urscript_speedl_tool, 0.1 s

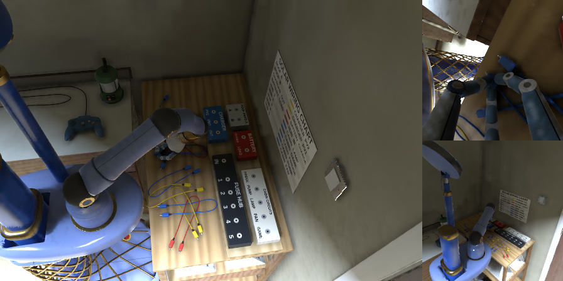R -175 1301 812, -70 71 -6, 71 70 7, 8, tips 0 -10 145, 13 5 146, -12 5 146. Base. Camera 2098, 3 83 56, 100 -4 0

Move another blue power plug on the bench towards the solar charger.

speedl(in_tool([0.002, -0.034, -0.035, 0.00, 0.00, 0.00]), a=5)
rq_move(255)
set_thumb([0.000, 0.000, 0.000])
set_index([-0.014, -0.006, -0.015])
set_middle([0.019, -0.007, -0.015])
set_base([0.000, 0.000, 0.00])
